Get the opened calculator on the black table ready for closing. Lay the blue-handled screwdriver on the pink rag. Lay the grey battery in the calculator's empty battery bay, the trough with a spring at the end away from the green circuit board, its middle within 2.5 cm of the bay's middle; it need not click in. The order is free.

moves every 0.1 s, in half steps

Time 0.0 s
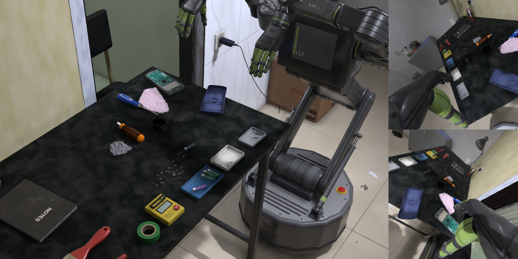C539 R503713675500600500438500421096t515488623i521606624m504606625r487607622l472604602e541690762 L559710607500600499562501578096t515512623i521394624m504394625r487393622l472396602e629659571

R501498498t500501500i500499500m500499500r500499500l500499500 L501498498
R494502494t500511501i500488501m500488500r500488500l500491505
R484510484500498500500t500512501i500486501l500492504 L503500499
R465522470t500514501i500487500m500488500r500489500
R448532454500496500500i500499500m500493500r500494500l501492503
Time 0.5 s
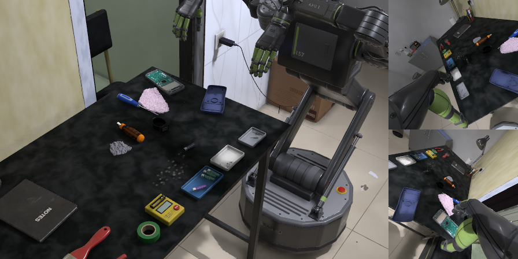C539 R498717670500600500439500421073t515503625i521590625m504592625r488593622l473593608e537690759 L559710607500600499562501578096t515512623i521394624m504394625r487393622l472396602e629659571

R436538444500494500500t500513501i500494501m500496500r500493500l500495502
R429542440500494500500t500504500i500495500m500495500l500496501
R423542438499494502500i500497500m500495500r500496500
R420542441t500497500i500502500m500499500
R422542441499496502500t501516499i500493500m500496500
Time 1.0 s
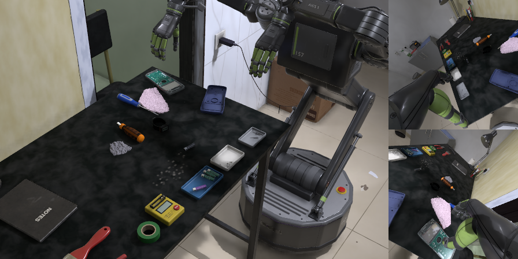C539 R477729654501600500443500418064t515508625i521587626m504587625r488586622l473587609e516700745 L558710606500600499562501578096t515512623i521394624m504394625r487393622l472396602e629659571

R425542440499494502500t500499500i500501500m500499500
R427542439501494503500t500511498i500494499m500495499
R432540438501494503500t499492500i500502500m500501500
R433540441t500494500i500501500
R432542443499496504500e476538425
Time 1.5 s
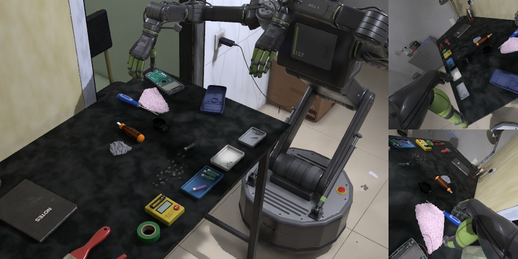C539 R459740639501600500447501415058t515511625i521584626m504585625r488586622l473588609e503719722 L558710606500600499562501578096t515512623i521394624m504394625r487393622l472396602e629659571

R435546448499494504500e481528429
R437548455499494502500
R448542465499496502500
R465528478499496504500
R482514492
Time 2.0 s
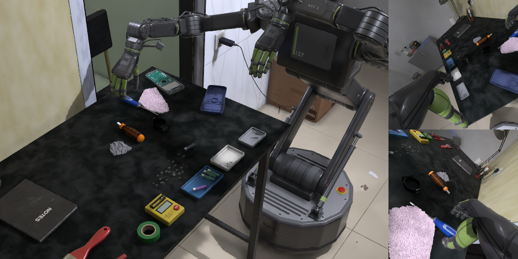C539 R443753628500600500452500412061t515509625i521585626m504585625r488586622l473588609e500725705 L558710606500600499562500578096t515512623i521394624m504394625r487393622l472396602e629659571

hold
R502496501
hold
hold
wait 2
R504494501
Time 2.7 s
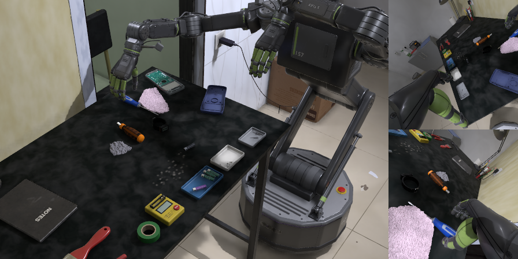C539 R442754628500600500452500412061t515509625i521585626m504585625r488586622l473588609e500725705 L558710606500600499562500578096t515512623i521394624m504394625r487393622l472396602e629659571

hold
R504494501
hold
hold
R501506498
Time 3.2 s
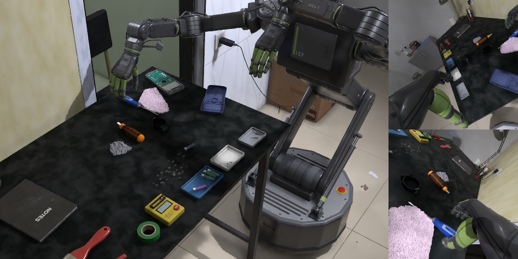C539 R443753628500600500452500412061t515509625i521585626m504585625r488586622l473588609e500725705 L558710606500600499562500578096t515512623i521394624m504394625r487393622l472396602e629659571

R501518498
R500532500
R499536502
R499530502
R499520502500500500500
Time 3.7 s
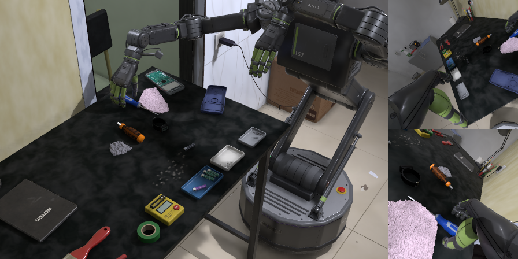C539 R442761628500600500452500412061t515509625i521585626m504585625r488586622l473588609e501728705 L558710606500600499562500578096t515512623i521394624m504394625r487393622l472396602e629659571

R502510501
hold
hold
hold
Rt500504500i500496500m500495500r500495500l500495500
hold
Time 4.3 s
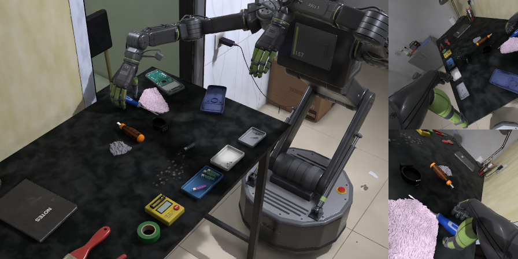C539 R442763628500600500452500412057t515511625i521583626m504583625r488584622l473584610e501729705 L558710606500600499562500578096t515512623i521394624m504394625r487393622l472396602e629659571

Rt500504500i500496500m500495500r500495500
Rt500504500i500495500m500495500r500495500l500496500
Ri500495500m500495500r500495500l500496500
Rt500504500i500495500m500495500r500495500l500496500
Rt500504500i500494500m500495500r500495500l500496500
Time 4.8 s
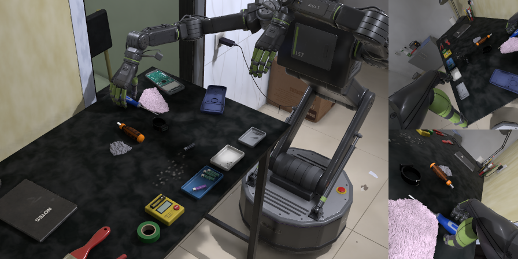C539 R442763628500600500452500412044t515516625i521575626m504575625r488576622l473578609e501729705 L558710606500600499562500578096t515512623i521394624m504394625r487393622l472396602e629659571

Rt500504500i500494500m500495500r500495500l500496500
Rt500505500i500494500m500495500r500495500l500496500
Rt500505500i500494500m500495500r500495500l500496500
Rt500505500i500494500m500495500r500495500l500496500
Rt499505500i500494500m500495500r500495500l500496500
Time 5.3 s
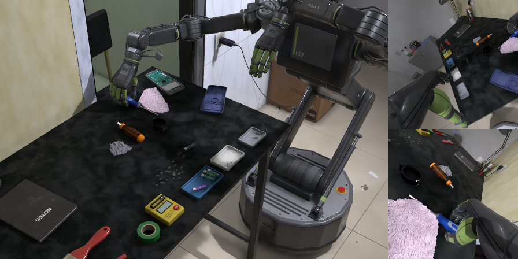C539 R442763628500600500452500412028t516523625i521565626m504567625r488568622l473571609e501729705 L558710606500600499562500578096t515512623i521394624m504394625r487393622l472396602e629659571

Rt499506500i500494500m500495500r500495500l500495500
Rt500506500i500493500m500495500r500495500l500495500
Rt500501500i500498500m500494500r500495500l500495500
Rt501507498i500496498m500499499r500493500l500491500
Rt501516496i500493497m500498498
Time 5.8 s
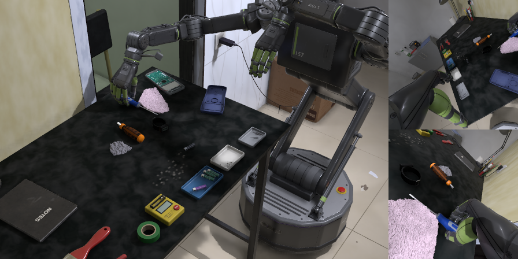C539 R442763628500600500452500412023t515524625i521562626m504562626r488560622l472563610e501729705 L558710606500600499562500578096t515512623i521394624m504394625r487393622l472396602e629659571

Rt502523493i499489496m500497498r500497499
Rt501523493m500496498r500496498
Ri499488496m500495498l500499500
R501490498i500487496
R496480492
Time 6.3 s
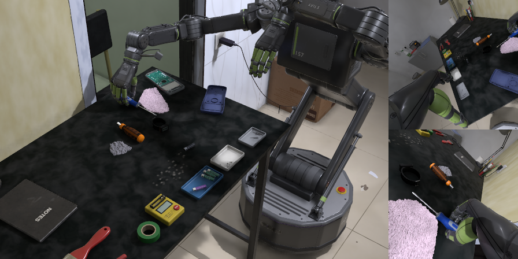C539 R441762628500600500452500412020t516527625i521562626m504562625r487560622l472558609e501728705 L558710606500600499562500578096t515512623i521394624m504394625r487393622l472396602e629659571

R499462491t500522493
R506444494
R520444504500508500500
R541462515500522500500
R555480524500532500500
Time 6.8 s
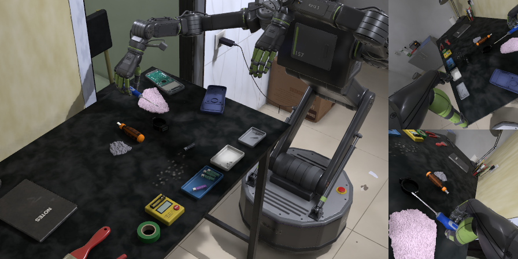C539 R447752629500600500442500418020t516527625i521562626m504562625r487560622l472558609e500725707 L558710606500600499562500578096t515512623i521394624m504394625r487393622l472396602e629659571

R559490525500534500500
R555500524500532500500
R552512521500532500500
R543516516501526498500t499522494r501496498
R529512509501518498500
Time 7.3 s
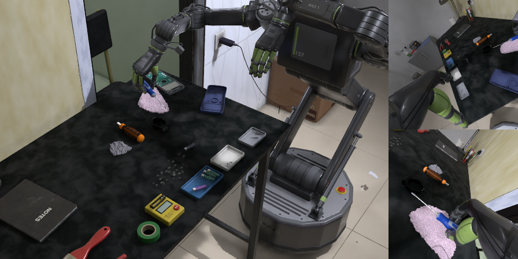C539 R459754634500600500423500436020t516527625i521562626m504562625r487560622l472558609e503723720 L558710606500600499562500578096t515512623i521394624m504394625r487393622l472396602e629659571

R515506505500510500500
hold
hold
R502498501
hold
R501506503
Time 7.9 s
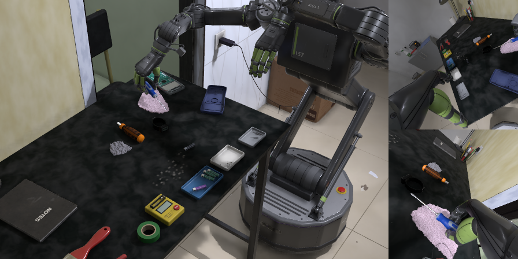C539 R461755635500600500420500440020t515527625i521562626m504562625r487560622l472558609e504723721 L558710606500600499562500578096t515512623i521394624m504394625r487393622l472396602e629659571

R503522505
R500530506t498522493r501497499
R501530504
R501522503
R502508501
